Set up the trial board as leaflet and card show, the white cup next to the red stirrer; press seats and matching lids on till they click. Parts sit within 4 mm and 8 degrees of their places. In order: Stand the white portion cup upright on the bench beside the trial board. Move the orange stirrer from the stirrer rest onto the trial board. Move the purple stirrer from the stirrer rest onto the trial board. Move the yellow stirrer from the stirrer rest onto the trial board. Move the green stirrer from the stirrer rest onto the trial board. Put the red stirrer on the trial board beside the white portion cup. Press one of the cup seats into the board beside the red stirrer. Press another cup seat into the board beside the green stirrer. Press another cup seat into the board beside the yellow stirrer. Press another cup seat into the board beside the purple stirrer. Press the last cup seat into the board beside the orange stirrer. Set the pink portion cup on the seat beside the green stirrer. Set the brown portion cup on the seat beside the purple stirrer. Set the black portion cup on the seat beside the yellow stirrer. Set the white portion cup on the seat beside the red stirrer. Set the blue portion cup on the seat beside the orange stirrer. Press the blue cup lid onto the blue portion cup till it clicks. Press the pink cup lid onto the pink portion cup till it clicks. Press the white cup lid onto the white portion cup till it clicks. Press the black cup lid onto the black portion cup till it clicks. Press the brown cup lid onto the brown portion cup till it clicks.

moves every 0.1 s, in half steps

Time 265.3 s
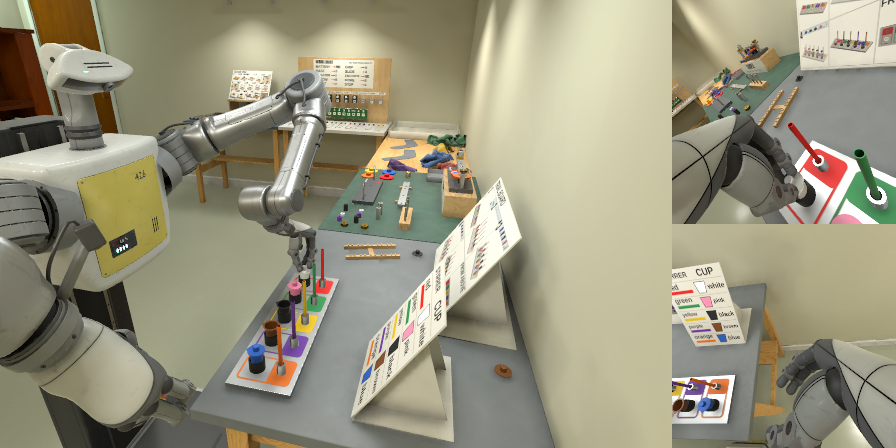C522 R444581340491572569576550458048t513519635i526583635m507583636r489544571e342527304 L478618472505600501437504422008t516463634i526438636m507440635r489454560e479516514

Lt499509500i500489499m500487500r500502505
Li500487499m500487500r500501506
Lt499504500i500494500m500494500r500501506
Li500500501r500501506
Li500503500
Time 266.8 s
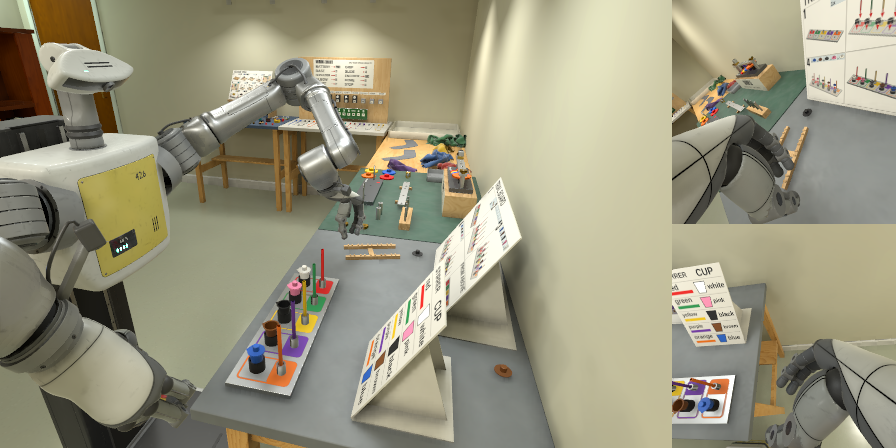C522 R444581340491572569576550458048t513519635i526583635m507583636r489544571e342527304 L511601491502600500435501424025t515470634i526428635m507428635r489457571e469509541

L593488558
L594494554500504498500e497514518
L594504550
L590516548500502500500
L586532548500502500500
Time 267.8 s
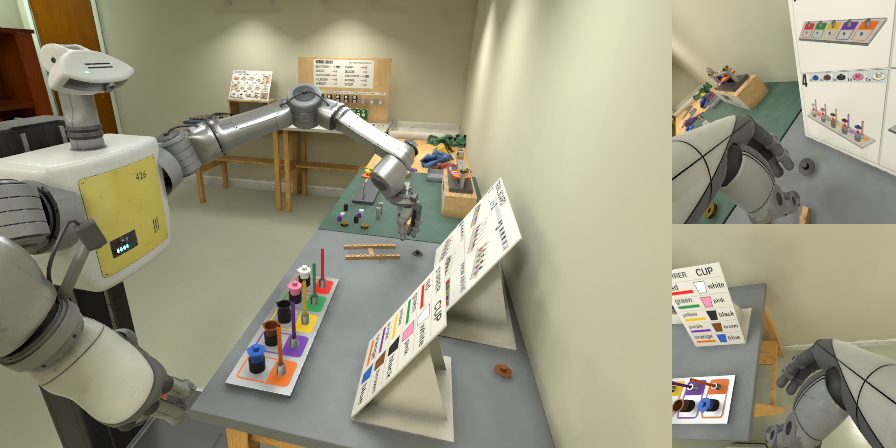C522 R444581340491572569576550458048t513519635i526583635m507583636r489544571e342527304 L556616515499600501432500427025t515470634i526428635m507428635r489457571e475526545

L560552535500502498500
L545540528
L529524517
hold
L500502500
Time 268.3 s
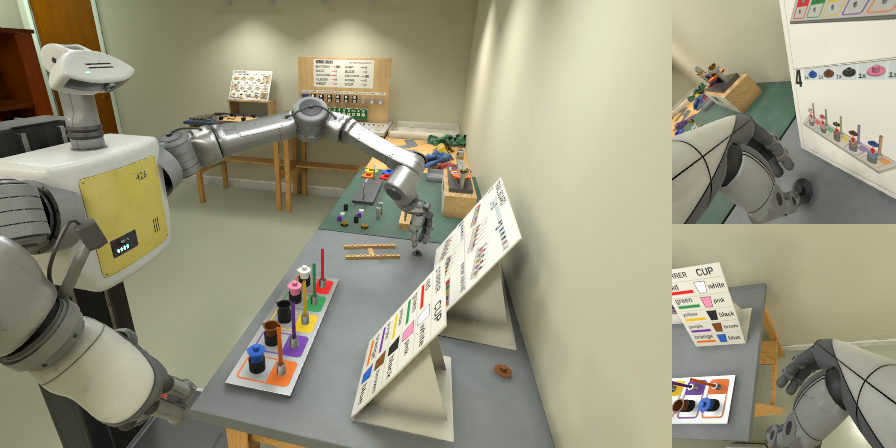C522 R444581340491572569576550458048t513519635i526583635m507583636r489544571e342527304 L565623520499600501431500427025t515470634i526428635m507428635r489457571e478535542

hold
hold
hold
hold
L498500498
hold
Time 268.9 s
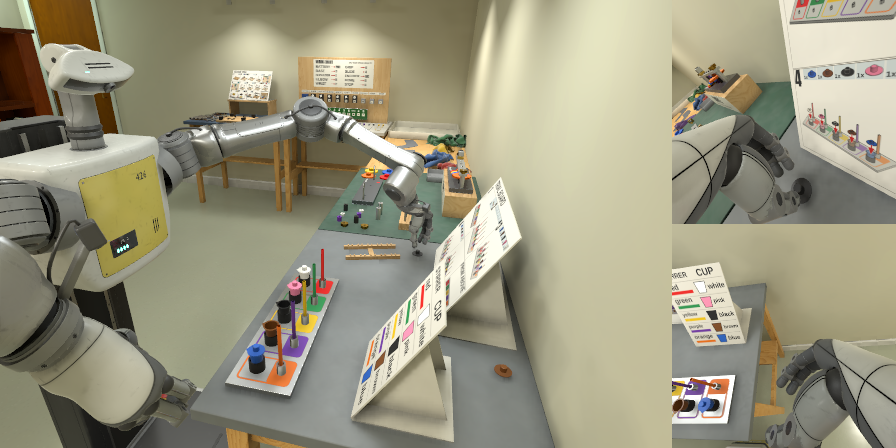C522 R444581340491572569576550458048t513519635i526583635m507583636r489544571e342527304 L565624520500600501431501427025t515470634i526428635m507428635r489457571e478535542

hold
hold
L496514502t500499500i500502500m500501500
L496530504t499500500i500501500m500499500
L496536506t500496499i500503499m500502499r500500499
L500528506500502500500t500500501i500502500m500501500r500500501
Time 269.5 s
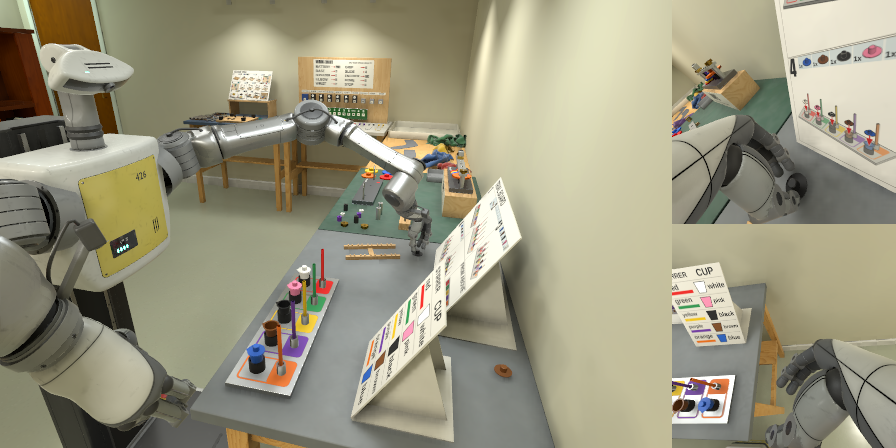C522 R444581340491572569576550458048t513519635i526583635m507583636r489544571e342527304 L564629520500600501432501427024t515469634i526430635m507428635r489457571e479538541

L500516504t500501500i500500501m500499500
L498504502t500497500i500502500m500500501r500499500
Lt500499500i500501500r500499500
Lm500499500
Lt500496499i500502499m500502499r500500499
Lt500501500i500499500m500502500r500501500
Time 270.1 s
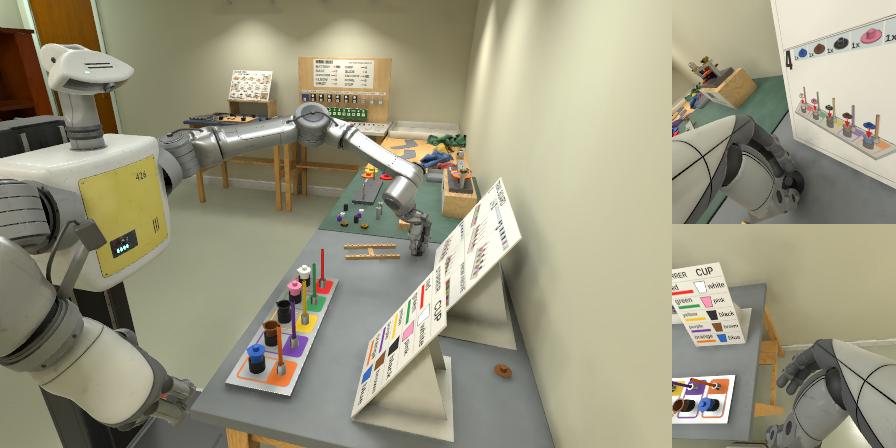C522 R444581340491572569576550458048t513519635i526583635m507583636r489544571e342527304 L564631520500600501431501428021t516468634i526432636m507428635r489456571e479539541

Lt500501500
L498496502
hold
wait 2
Lt500498500i500504500m500503500
Lt501497500i500505500m500505500
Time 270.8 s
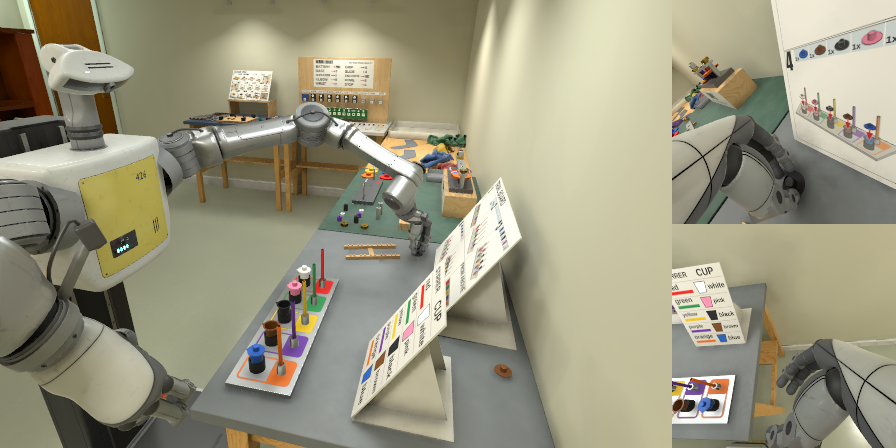C522 R444581340491572569576550458048t513519635i526583635m507583636r489544571e342527304 L564630520500600501431501428020t516467634i526432636m507431635r489457571e479539541

L498500500t501496500i500506500
Li500506500m500505500
Lt500497501i500506500m500505500
Lt500502500i500500499m500505500
Lm500505500
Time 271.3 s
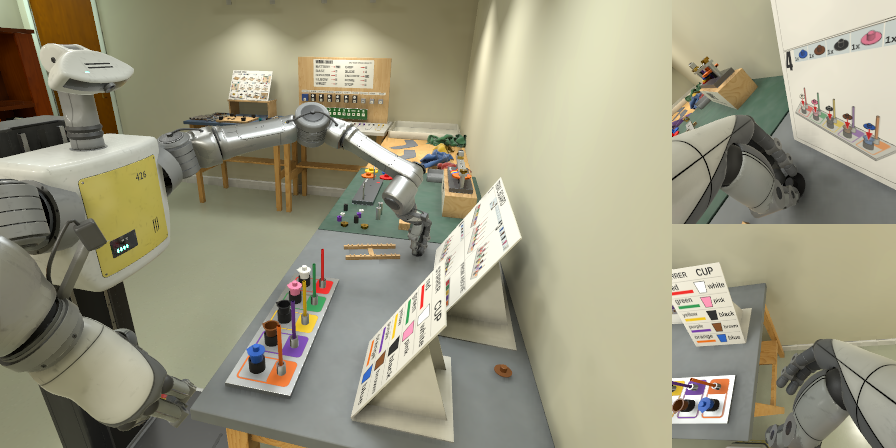C522 R444581340491572569576550458048t513519635i526583635m507583636r489544571e342527304 L564630520500600501431501428010t516465635i526438636m507439635r489457571e479539541

Lm500505500
Lt500499500m500502500
Lt501494499i499503500m500500499
Lt501490498i499505499m500501498r500499497
Lt501488497i499506498m500503498r500500497
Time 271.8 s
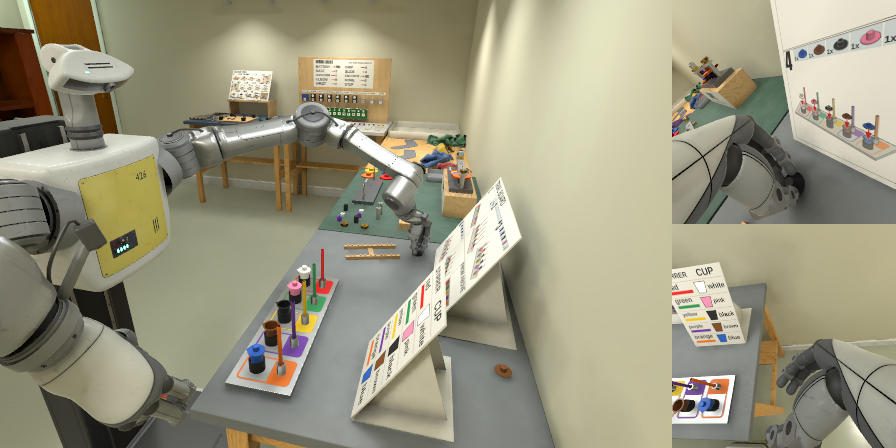C522 R444581340491572569576550458048t513519635i526583635m507583636r489544571e342527304 L564631520500600501431501428009t516465634i526436636m507443634r489457570e479539541

Lt501488497r500500497
Lt501489497r500500497
L498494502t501489497r500500497
L492474494t501490497r500500497
L481450485t501490497r500499497e494464498
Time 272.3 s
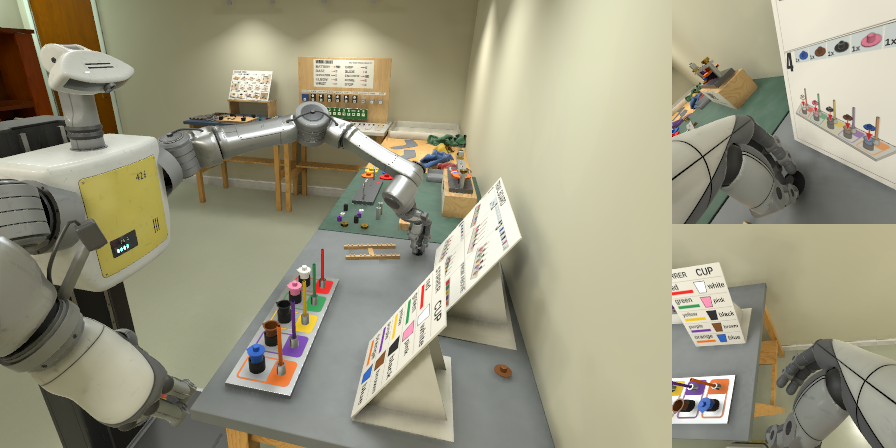C522 R444581340491572569576550458048t513519635i526583635m507583636r489544571e342527304 L564629520500600501431501428007t516463634i527435636m507445633r489457565e479538541

L461432468
L444426452t501490497r500499497
L433426443
L433428439
L435428439t501490497r500499499
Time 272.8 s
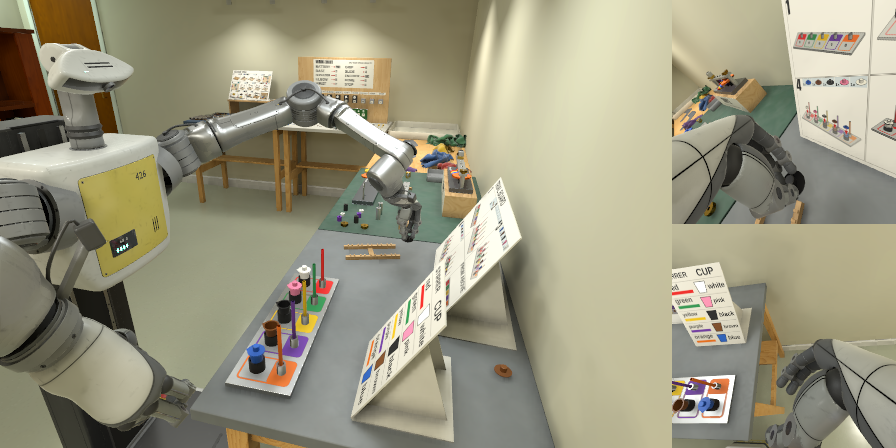C522 R444581340491572569576550458048t513519635i526583635m507583636r489544571e342527304 L553613510501600501431501428007t516463634i527435636m507445633r489455562e474523543

L433426437
L429434435
L423446429
L417462426e496464466
L415474424e500468458
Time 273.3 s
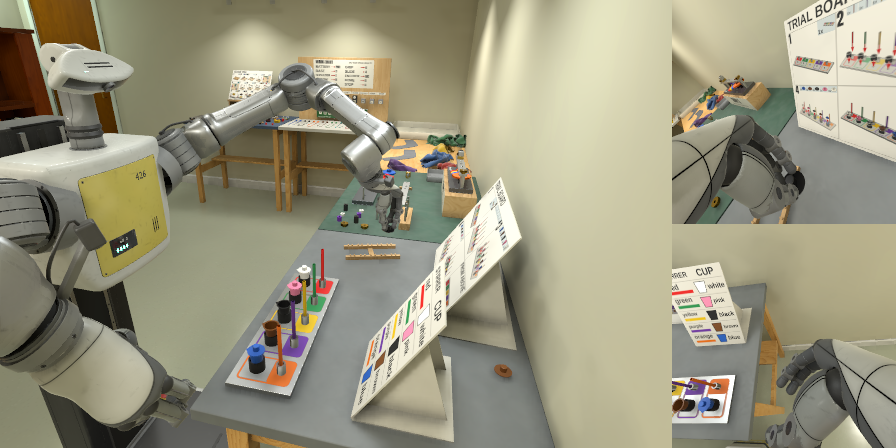C522 R444581340491572569576550458048t513519635i526583635m507583636r489544571e342527304 L533597491501600501431501428006t516463634i527435636m507445633r489454561e471511539

L412486422e504476452
L410494422e508484448
L409502424e509486442
L409504424
L410502422
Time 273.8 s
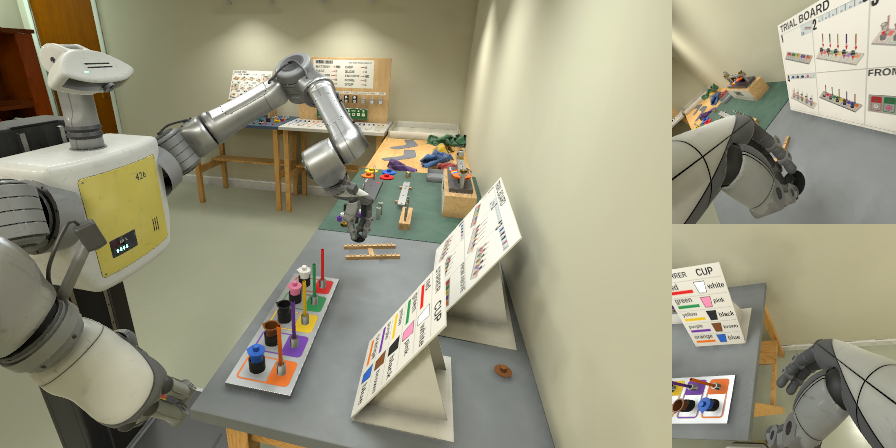C522 R444581340491572569576550458048t513519635i526583635m507583636r489544571e342527304 L511595471501600501431501428006t516463634i527435636m507446633r489454561e472506526

L412500418
L414498418
L414498422
L413500426e498494412
L411506426e496496406
